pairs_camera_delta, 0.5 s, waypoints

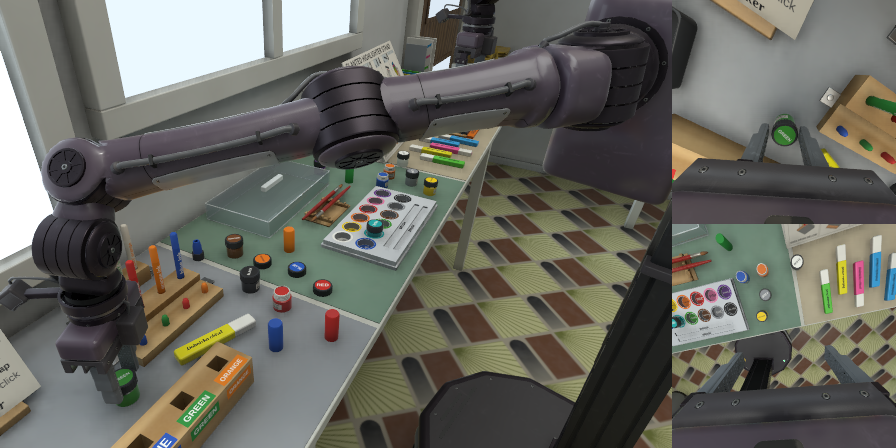R 306 -323 1059, -4 85 52, 56 -41 72, 110. L -280 201 588, -3 85 52, 2 -52 85, 41. Base. Camera 529, 4 -85 -52

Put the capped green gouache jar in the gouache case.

R: position x=+0 y=+0 z=+1 | L: position x=+0 y=+0 z=+0 rotation rx=+1.9 ry=-52.3 rz=-31.6
